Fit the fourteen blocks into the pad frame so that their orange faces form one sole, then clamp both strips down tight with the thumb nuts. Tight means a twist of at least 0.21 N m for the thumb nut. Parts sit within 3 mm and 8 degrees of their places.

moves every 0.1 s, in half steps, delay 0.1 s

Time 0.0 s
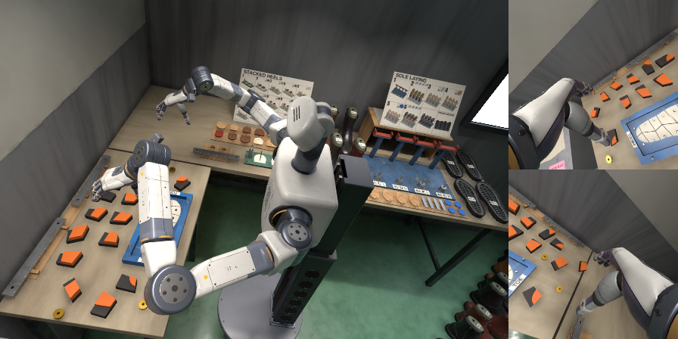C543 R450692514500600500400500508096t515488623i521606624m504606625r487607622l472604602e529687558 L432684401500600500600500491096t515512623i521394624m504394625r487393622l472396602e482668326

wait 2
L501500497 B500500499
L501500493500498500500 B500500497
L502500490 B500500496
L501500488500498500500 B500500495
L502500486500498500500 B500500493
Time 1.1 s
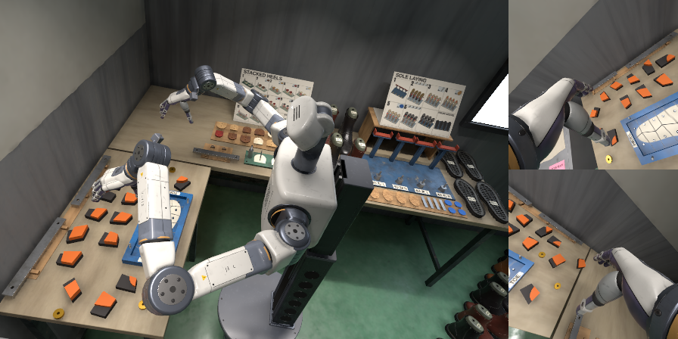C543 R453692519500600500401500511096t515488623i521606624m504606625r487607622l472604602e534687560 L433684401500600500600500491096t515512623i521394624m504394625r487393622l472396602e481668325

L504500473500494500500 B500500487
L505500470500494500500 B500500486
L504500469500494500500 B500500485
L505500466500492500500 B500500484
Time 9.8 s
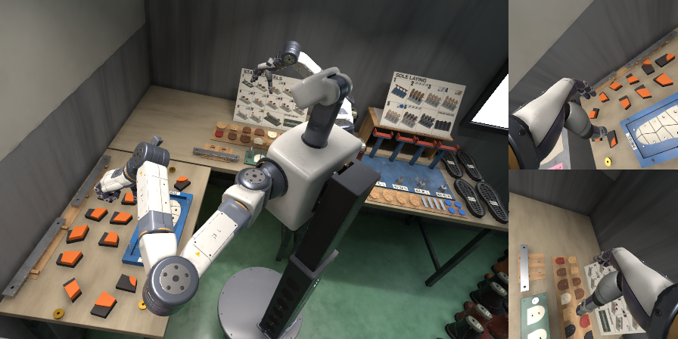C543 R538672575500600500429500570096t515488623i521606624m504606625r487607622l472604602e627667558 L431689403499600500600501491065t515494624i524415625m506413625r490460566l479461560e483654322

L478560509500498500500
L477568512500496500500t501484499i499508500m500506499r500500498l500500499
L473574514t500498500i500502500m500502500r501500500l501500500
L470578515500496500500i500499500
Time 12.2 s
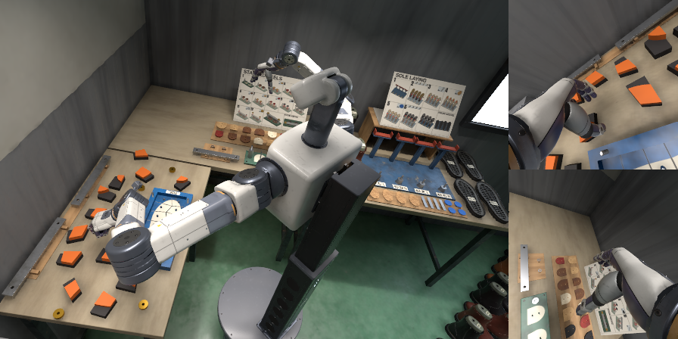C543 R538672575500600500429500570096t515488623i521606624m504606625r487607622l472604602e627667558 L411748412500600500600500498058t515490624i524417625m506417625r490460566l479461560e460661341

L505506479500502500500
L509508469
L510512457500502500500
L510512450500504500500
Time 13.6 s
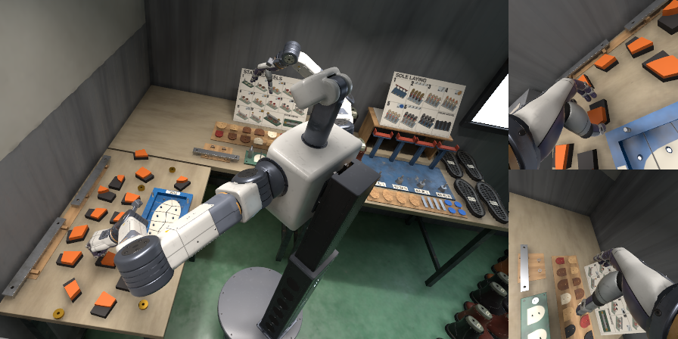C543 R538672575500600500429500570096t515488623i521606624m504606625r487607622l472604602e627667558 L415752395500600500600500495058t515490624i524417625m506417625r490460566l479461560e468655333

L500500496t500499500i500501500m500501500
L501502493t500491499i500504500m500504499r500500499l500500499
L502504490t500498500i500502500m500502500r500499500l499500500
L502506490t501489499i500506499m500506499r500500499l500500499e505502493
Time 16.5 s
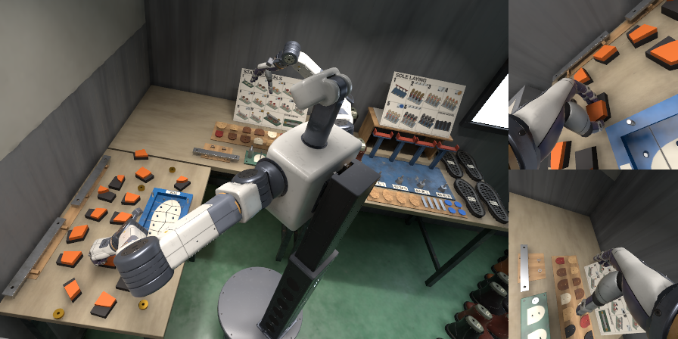C543 R538672575500600500429500570096t515488623i521606624m504606625r487607622l472604602e626667558 L416758392500600500600500494034t515481624i524434626m507430625r490460566l478461559e468656333

Li499506498r500500497
Lt501486498i499508498m499506499r500500497l501499497
Lm499506498r500500497
Lt501485497m499507498r500500497l500500498
L500494500m500507498r500500497l500500498
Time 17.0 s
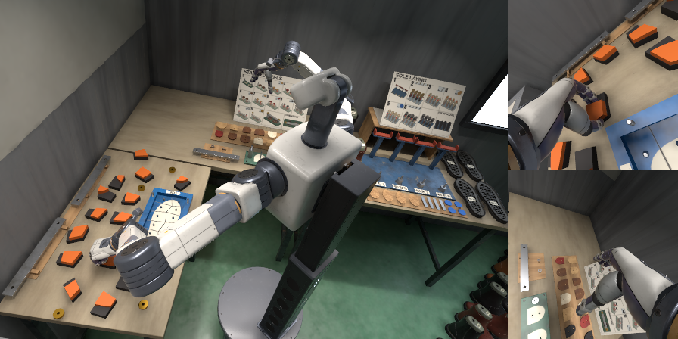C543 R538672575500600500429500570096t515488623i521606624m504606625r487607622l472604602e626667558 L416758392500600500600500494032t515480624i524435626m506431625r490460561l479460555e468656333

L500486500l500500498
L498472501t501485497i499508498r500499497l500499498
L498460501501502502500t501484497l500499498
L500446500500504500500i499509497m500508497
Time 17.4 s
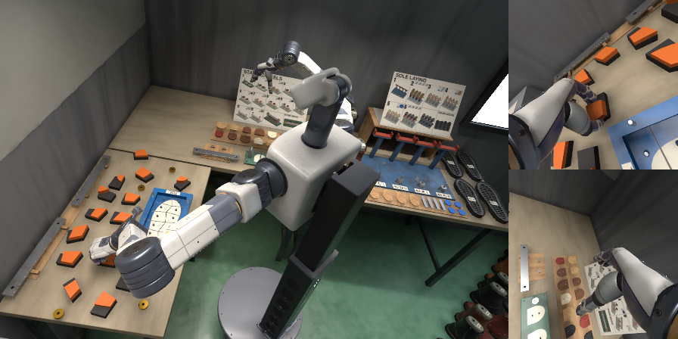C543 R538672575500600500429500570096t515488623i521606624m504606625r487607622l472604602e626667558 L415755392500600500600500494032t515480624i524434626m506431625r490460558l479460553e470655332

L503440501500506500500t501482496r500499499l500499499
L507452505500518500500l500499499e529486478
L514470511500532500500r499499499
L518484513500538500500t502482496r499499499
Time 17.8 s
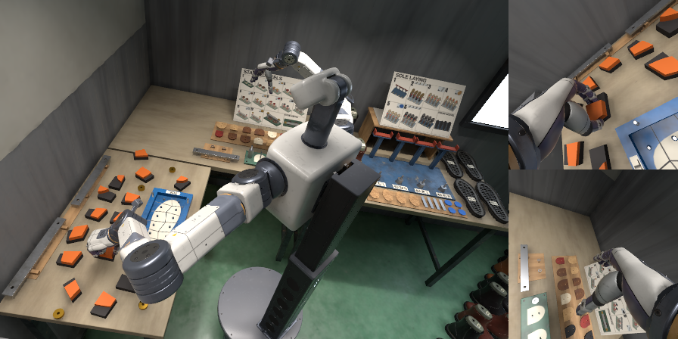C543 R538672575500600500429500570096t515488623i521606624m504606625r487607622l472604602e627667558 L416744392499600500599501485032t515480624i524435625m507431625r490458557l478458551e476651327

L520490512500540500500
L519494515500540500500
L518496513500540500500
L519496515502540499500
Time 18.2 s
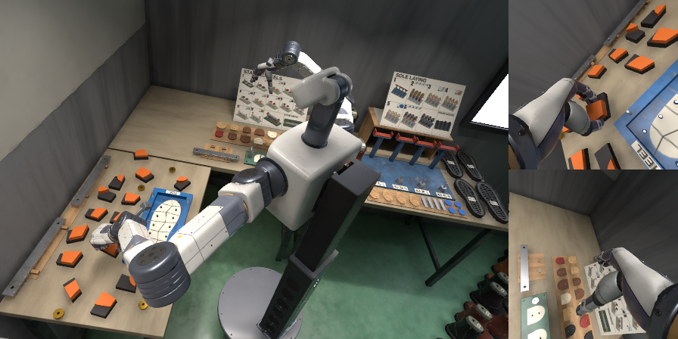C543 R538672575500600500429500570096t515488623i521606624m504606625r487607622l472604602e627667558 L420742396499600500590501457032t515480624i524435625m507431625r490458556l478458551e479648326

L518496513502540499500
L518498513500540500500
L518500513500538500500
L520500512500538500500
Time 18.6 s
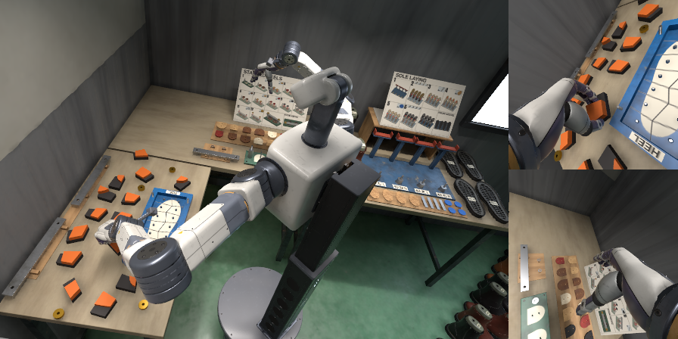C543 R538672575500600500429500570096t515488623i521606624m504606625r487607622l472604602e627667558 L424742398500600500577500436032t515480624i524435625m507431625r490458556l478458551e479645326

L520498512500540500500e484472517
L517498512500538500500
L513500513500532500500e487488513
L514502511500532500500
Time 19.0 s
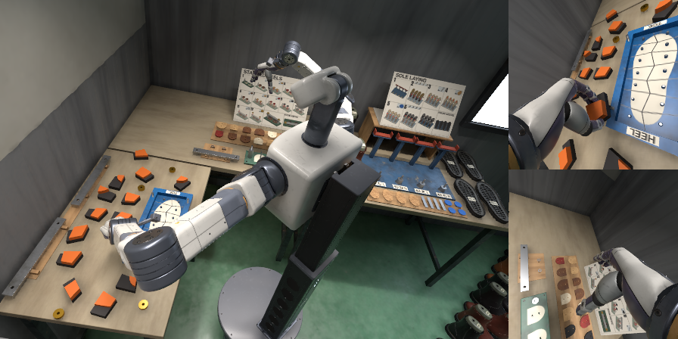C543 R538672575500600500429500570096t515488623i521606624m504606625r487607622l472604602e627666558 L428741401500600500554500416032t515480624i524435625m507431625r490458556l478458551e475639330

L516500514500536500500
L518498513500540500500
L519498515502542499500
L519500515502540499500
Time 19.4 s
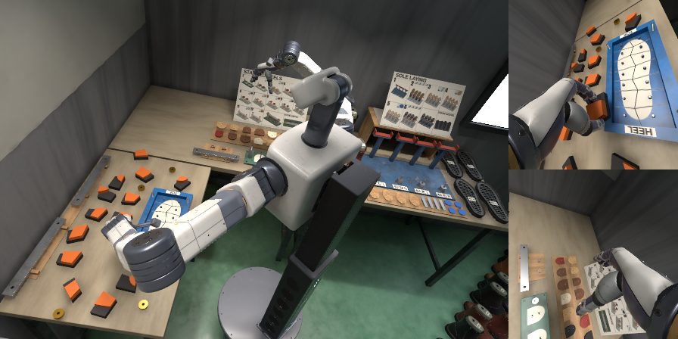C543 R538672575500600500429500570096t515488623i521606624m504606625r487607622l472604602e627667558 L431741404499600500532500405032t515480624i524435625m507431625r490458556l478458551e476644328

L520500517500540500500
L518500513500534500500
hold
L503500501500506500500
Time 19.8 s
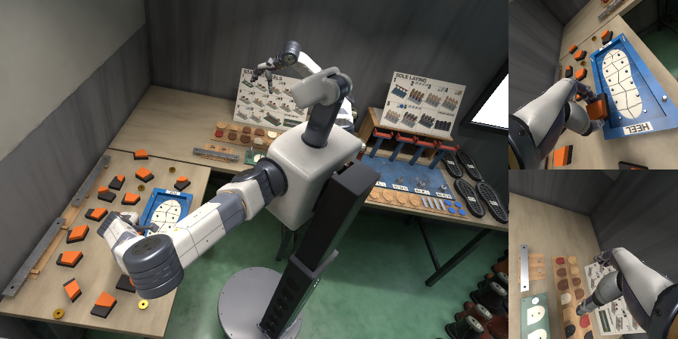C543 R538672575500600500429500570096t515488623i521606624m504606625r487607622l472604602e627667558 L435742407500600501507501400032t515480624i524435625m507431625r490458556l478458551e475647329

hold
hold
L507500505500514500500
L514500511500530500500
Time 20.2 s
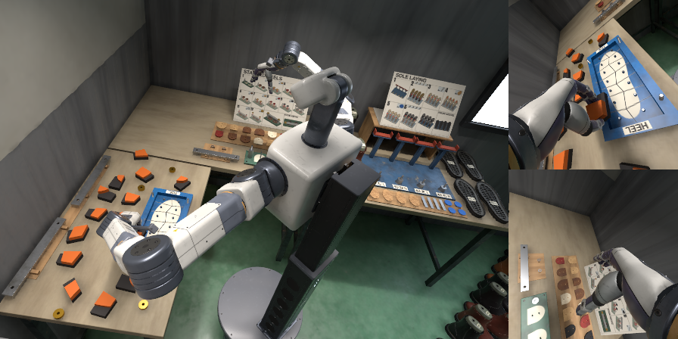C543 R538672575500600500429500570096t515488623i521606624m504606625r487607622l472604602e627667558 L435742407500600501506501400032t515480624i524435625m507431625r490458556l478458551e474647329

L518500513500540500500
L518500513500540500500
L518500513500540500500
L519500515499540498500
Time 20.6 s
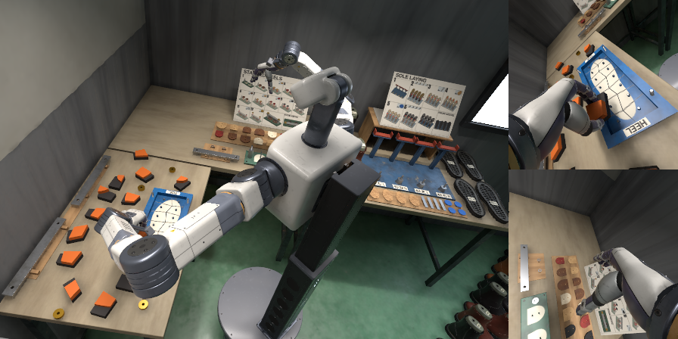C543 R538672575500600500429500570096t515488623i521606624m504606625r487607622l472604602e627667558 L439742409499600501478500403032t515480624i524435625m507431625r490458556l478458551e471651331

L517500516499540498500
L514500515500540500500
L516498514500540500500
L518498513500540500500
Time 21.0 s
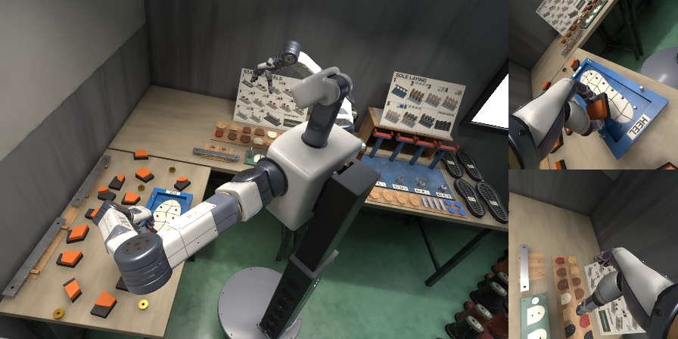C543 R538672575500600500429500570096t515488623i521606624m504606625r487607622l472604602e627667558 L442742413500600501451500413032t515480624i524435625m507431625r490458556l478458551e467655334

L518500513500540500500
L518500513500538500500
L519500515500540500500
L519500515500540500500
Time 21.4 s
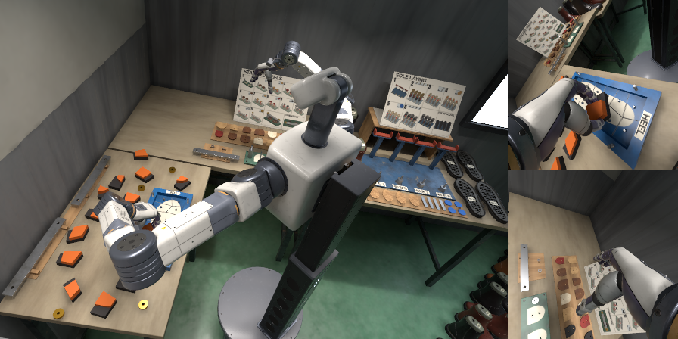C543 R538672575500600500429500570096t515488623i521606624m504606625r487607622l472604602e627667558 L446742415500600501428500430032t515480624i524435625m507431625r490458556l478458551e463658339

L519500515499538498500
L519500515497540499500
L520500512498540501500
L520502512500538500500
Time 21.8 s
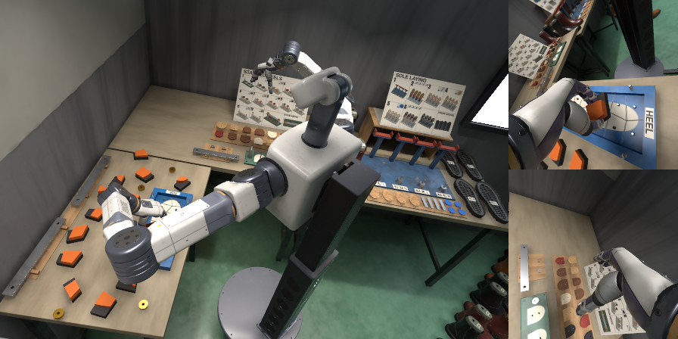C543 R538672575500600500429500570096t515488623i521606624m504606625r487607622l472604602e627667558 L450742418500600500411500454032t515480624i524435625m507431625r490458556l478458551e458663344

L518502513500538500500
L517502516500538500500
L514504515500536500500
L513506513500532500500
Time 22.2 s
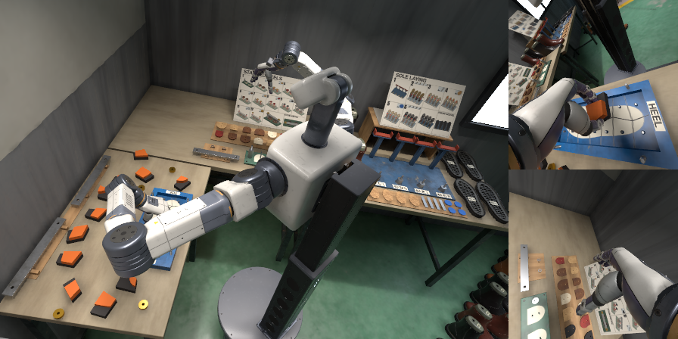C543 R538672575500600500429500570096t515488623i521606624m504606625r487607622l472604602e627667558 L454742421500600500403500476032t515480624i524435625m507431625r490458556l478458551e456666348

L510512511500524500500
L508518507499516498500
L505520502
L500516500
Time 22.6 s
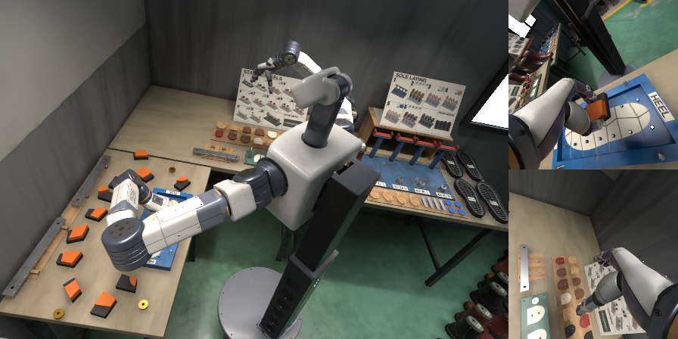C543 R538672575500600500429500570096t515488623i521606624m504606625r487607622l472604602e627667558 L456745423501600500400501495032t515480624i524435625m507431625r490458556l478458551e453670353

L499508498
L500502500501500502500
hold
L500500500
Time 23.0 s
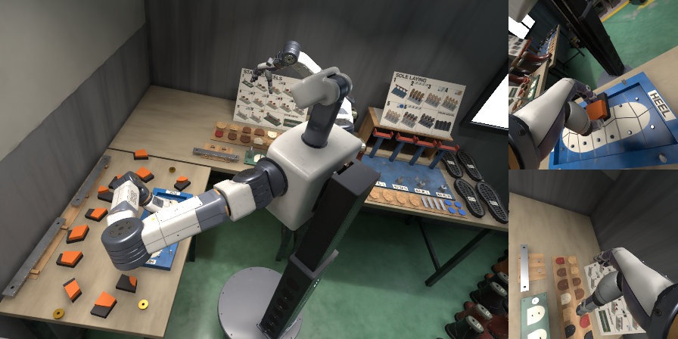C543 R538672575500600500429500570096t515488623i521606624m504606625r487607622l472604602e627667558 L456747423500600500400500495032t515480624i524435625m507431625r490458556l478458551e453670354

Lt502482496i499508498m499509497r500499500
hold
L500502500
L503506501
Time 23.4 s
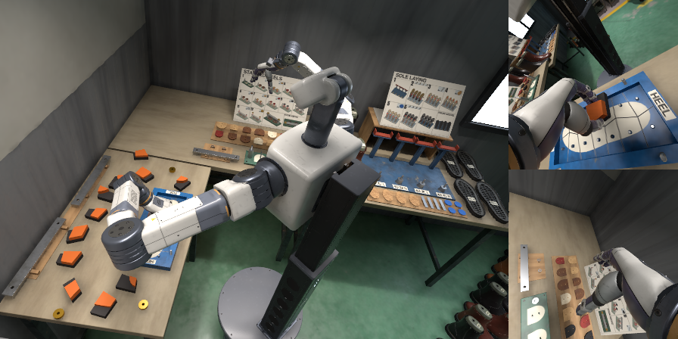C543 R538672575500600500429500570096t515488623i521606624m504606625r487607622l472604602e627667558 L456747423500600500400500495032t516480624i524435625m506431625r490457556l478458551e453670354

L503510501502498499500
L503512501
L503514501502498499500
L504512503
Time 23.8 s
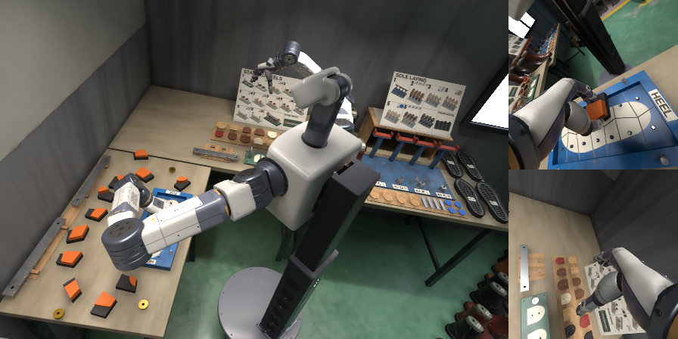C543 R538672575500600500429500570096t515488623i521606624m504606625r487607622l472604602e627667558 L456749423500600501400500494032t516480624i524434625m506431625r490457556l478458551e453671354

L501506502502500499500
L500502500
hold
hold
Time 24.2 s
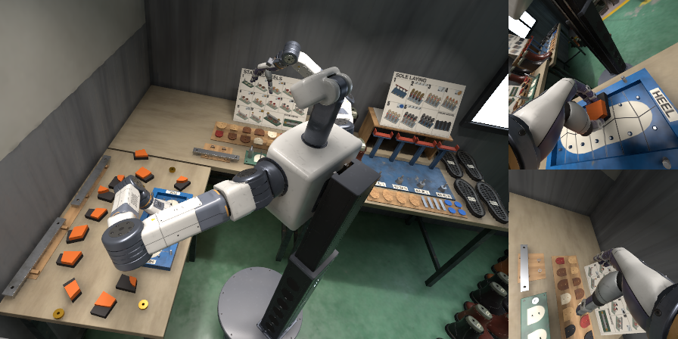C543 R538672575500600500429500570096t515488623i521606624m504606625r487607622l472604602e627667558 L457751423501600502400501494032t516480624i524434625m506431625r490457556l478458551e453671354

hold
L501500502
L499502503500502500500
L499506503
L500508500
L502508499
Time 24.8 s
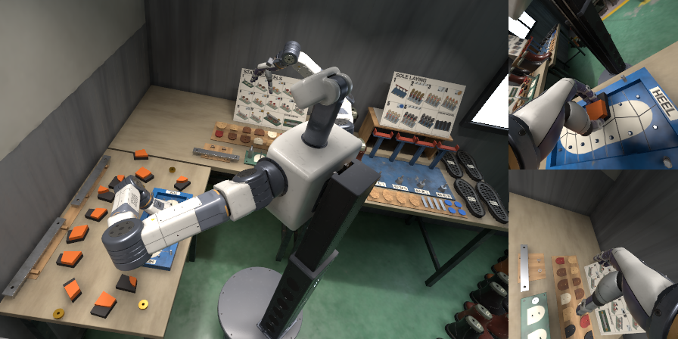C543 R538672575500600500429500570096t515488623i521606624m504606625r487607622l472604602e627667558 L457751424501600502400501495032t516480624i524434625m506431625r490457556l478458551e452672354

L500506500
L500506500
L500508500
L500510500
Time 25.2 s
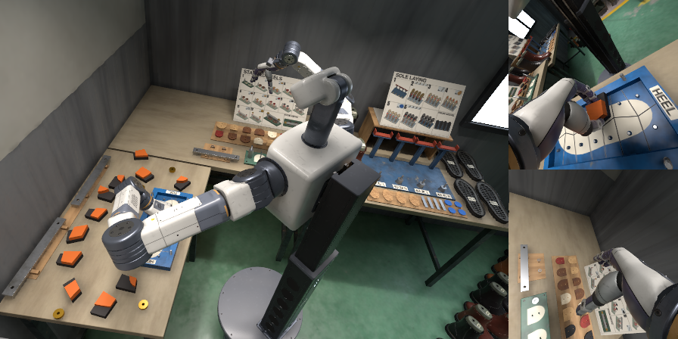C543 R538672575500600500429500570096t515488623i521606624m504606625r487607622l472604602e627667558 L457753423501600502400501495032t516480624i524434625m506431625r490457556l478458551e452672355

L500508500t500482496i499508498
L500508500e497496504
L500508500
L500506500
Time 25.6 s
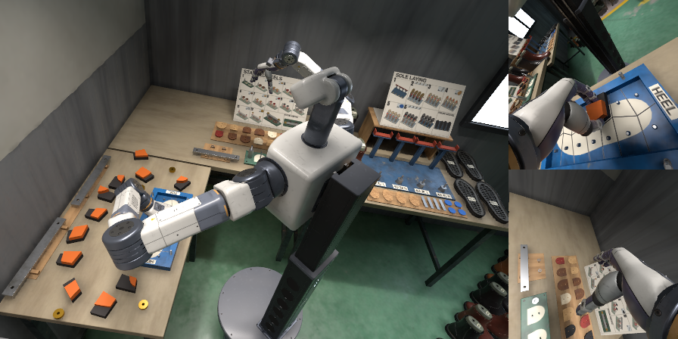C543 R538672575500600500429500570096t515488623i521606624m504606625r487607622l472604602e627667558 L457755423501600502400501495032t515479624i524435625m506431625r490457556l478458551e452672356

L500508500
L500506500
L500504500
hold
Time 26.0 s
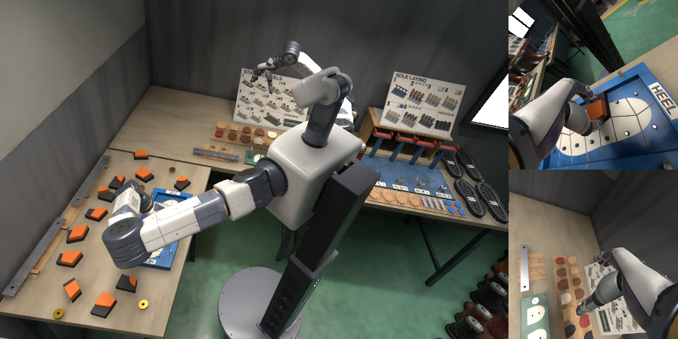C543 R538672575500600500429500570096t515488623i521606624m504606625r487607622l472604602e627667558 L457756423501600502400501495032t515479624i524435625m506431625r490457556l478458551e452673356

hold
Lt500491498i500504499m500504498
Lt500501500i500501500m500501500
Lt500502500i500498500m500498500
L500502500t500504500i500496500m500496500
Lt500506500i500488500m500493500r500501502l500501501
Lt500504500i500487500r500500504l500500503
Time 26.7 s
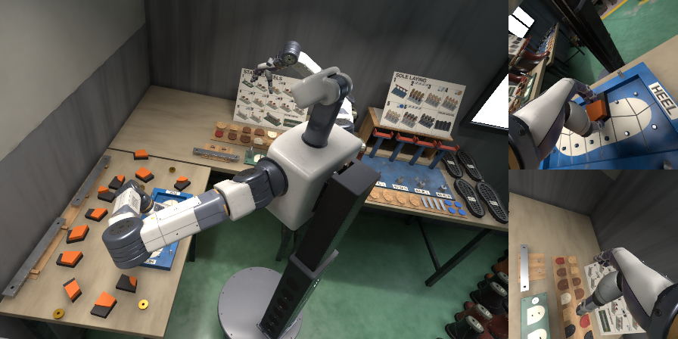C543 R538672575500600500429500570096t515488623i521606624m504606625r487607622l472604602e627667558 L457756423501600502400501495041t515484624i524431625m506426625r490457557l478458551e452673356

Lt501500500i499487500r500501504l500501503
Lt500498500r500503504l501502506
Lt500498500r500502504
Li500498500r500502503l500500503
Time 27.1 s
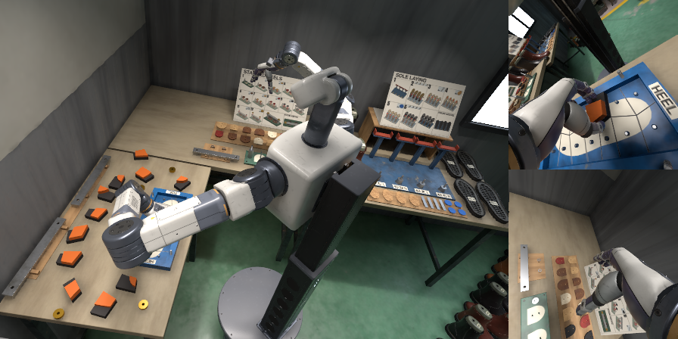C543 R538672575500600500429500570096t515488623i521606624m504606625r487607622l472604602e627667558 L457756423501600502400501495049t515484624i523419625m506423625r490460562l478461557e452673356

Li501500500r500500502l500500502
Lr500500502
Li501502500
Lr500499502
L500494500i500503500
L500486500i500503500
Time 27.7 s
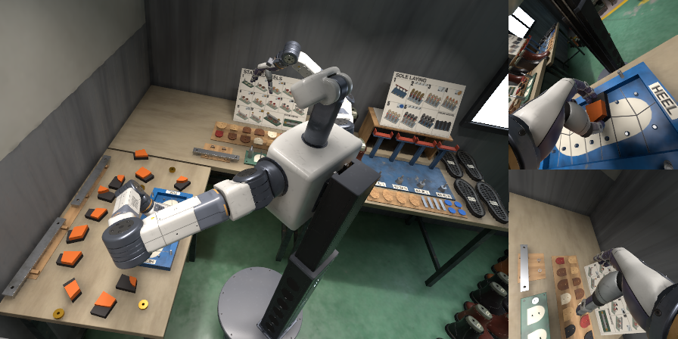C543 R538672575500600500429500570096t515488623i521606624m504606625r487607622l472604602e627667558 L457756423501600502400501495048t515484624i524419625m506423625r490460565l478461559e452673356

L500474500
L497464499500498500500
L490462498500490500500i500501500
L481466498500478500500
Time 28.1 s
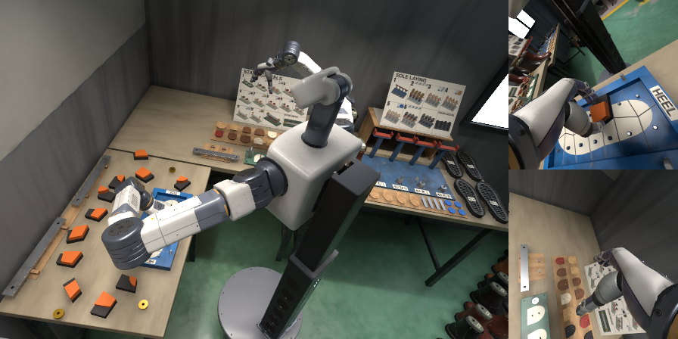C543 R538672575500600500429500570096t515488623i521606624m504606625r487607622l472604602e627667558 L456750423501600502400501494046t515484624i524422625m506423625r490459566l478461559e453670354

L474476497500468500500
L467486497500462500500
L467492497499460498500
L467494497500460500500
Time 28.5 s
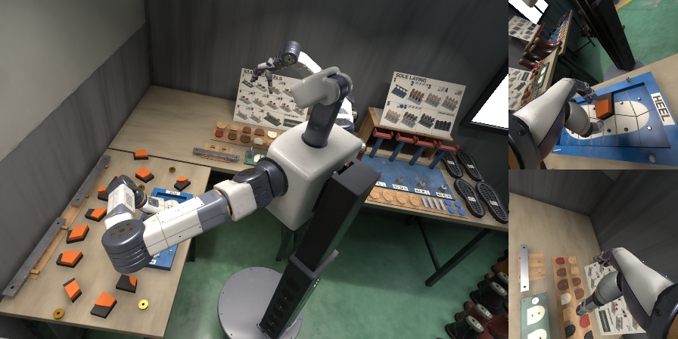C543 R538672575500600500429500570096t515488623i521606624m504606625r487607622l472604602e627667558 L451746423500600502404501471046t515484624i524423625m506423625r490459566l478461559e455667349

L467496497500460500500
L467498497500460500500
L465498498500460500500
L465500498501460502500
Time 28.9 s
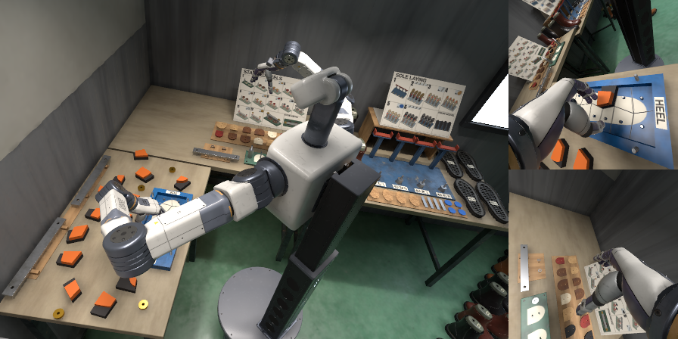C543 R538672575500600500429500570096t515488623i521606624m504606625r487607622l472604602e627667558 L445745422500600502415501448046t515484624i524423625m506423625r490459566l478461559e456665347

L467500497500460500500
L469498496500460500500
L467498497500460500500
L464500496501460502500
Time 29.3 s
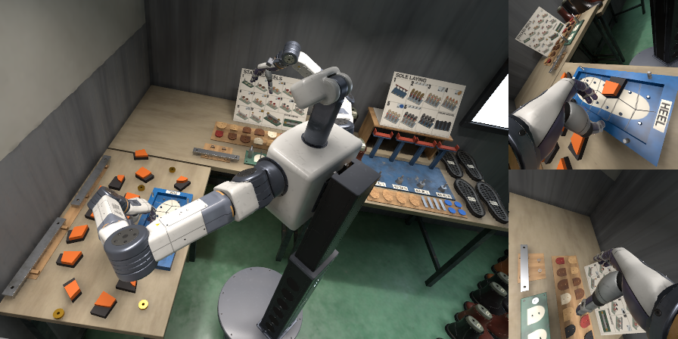C543 R538672575500600500429500570096t515488623i521606624m504606625r487607622l472604602e627667558 L437745422500600502436501423046t515484624i524423625m506423625r490459566l478461559e459663343

L464502496501460502500
L467502497500460500500
L468500498500460500500
L468500498500460500500
